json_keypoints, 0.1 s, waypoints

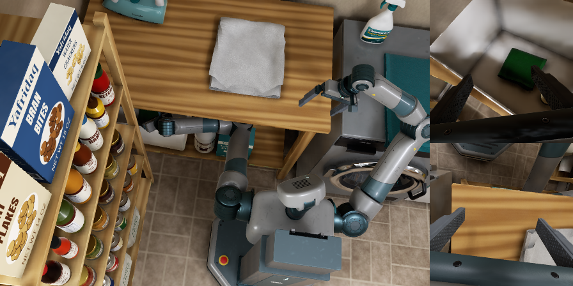R 438 -45 972, 0 31 -95, 0 95 31, 128. L 522 652 497, 49 44 -75, 61 -79 -7, 104. Camera -327 325 2403, 37 0 -93, 12 -99 5
{"right": {"points": [438.0, -82.1, 1085.9, 437.9, -115.0, 948.8, 437.7, 25.6, 994.9]}, "left": {"points": [463.3, 598.7, 587.4, 560.3, 602.3, 493.3, 484.7, 700.7, 501.4]}}

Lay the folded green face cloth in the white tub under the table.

{"right": {"points": [439.2, -80.5, 1085.8, 439.0, -114.9, 949.1, 438.4, 26.2, 993.7]}, "left": {"points": [449.1, 594.2, 598.3, 546.4, 596.6, 504.5, 473.8, 697.0, 514.1]}}
